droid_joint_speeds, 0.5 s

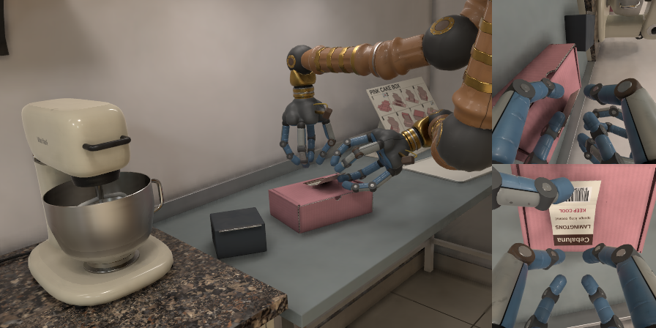R joints -54 50 70 68 -46 -92 -35, 729 11 999, -3 1 -100, 88 48 -2, 44, tips 0 -32 179, 32 0 179, 0 31 179, -31 0 179. L joints -8 14 -54 79 -55 -107 -34, 591 35 987, 61 70 -37, -38 67 64, 49, tips 0 34 179, 35 0 179, 0 -35 179, -35 0 179. Torso joints 605. Base. Camera -85 955 1351, 73 -63 -27, -67 -74 -8

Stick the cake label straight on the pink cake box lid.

[-0.02, -0.01, 0.01, 0.02, 0.01, 0.00, 0.02, 0.77, 0.000, 0.000, 0.000, 0.000, 0.000, 0.000, 0.000, 0.000, 0.000, 0.000, 0.000, 0.000, 0.00, 0.00, 0.00, -0.01, 0.00, 0.01, 0.01, 0.74, 0.000, 0.000, 0.000, 0.000, 0.000, 0.000, 0.000, 0.000, 0.000, 0.000, 0.000, 0.000, 0.000, 0.000, 0.000, 0.000]
